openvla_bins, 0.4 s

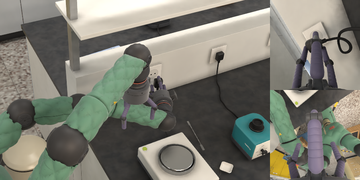R -3 89 1448, -4 76 65, 46 59 -66, 102. L 98 -24 1896, -7 -58 81, -4 81 58, 45. Camera 1351, 4 -76 -65

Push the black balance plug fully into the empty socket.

128 128 128 128 128 128 255 134 125 131 135 124 125 86
